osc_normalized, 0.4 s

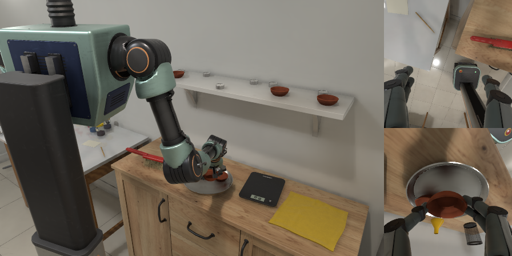R 457 -292 85, 38 22 -90, -48 88 1, 61, tips 0 -43 145, 12 33 146, -12 38 146. L 482 335 273, 0 0 -100, 0 -100 0, 126, tips 0 75 145, 12 -74 147, -12 -74 147. Base. Camera -578 -608 834, 84 33 -43, 35 -94 -2

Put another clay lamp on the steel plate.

[-0.006, 0.001, -0.092, 0.000, 0.000, 0.000, 0.26, 0.000, 0.000, 0.000, 0.000, 0.000, 0.000, 0.000, 0.000, 0.000, 0.000, 0.000, 0.000, 0.000, 0.000, 0.000, -1.00, 0.000, 0.000, 0.000, 0.000, 0.000, 0.000, 0.000, 0.000, 0.000, 0.000, 0.000, 0.000]
